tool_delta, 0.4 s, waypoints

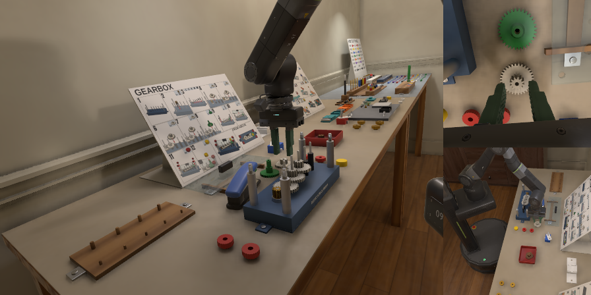R 143 242 733, 0 100 0, -78 0 63, 29. Base. Camera 287, -3 28 96, 99 12 0

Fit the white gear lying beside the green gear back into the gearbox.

R500500522
